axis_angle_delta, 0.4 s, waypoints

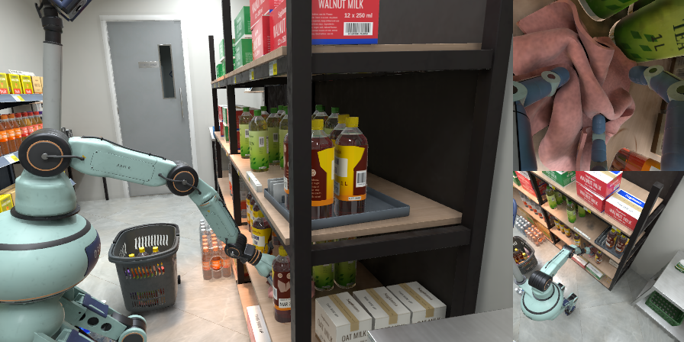R 682 80 488, 77 -18 -62, 10 -92 39, 74, tips 0 -44 146, 40 23 146, -39 23 147. Base. Camera 292 -1009 1204, 24 94 -24, 97 -26 -4

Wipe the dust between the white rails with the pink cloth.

position: -0.1 -0.1 -0.9; rotation: -0.96 0.08 -0.26 0.3; gripper: 6.2; thumb: 0.0 0.7 0.0; index: -0.5 -0.3 0.0; middle: 0.5 -0.4 0.0
base: 0.0 0.0 0.0
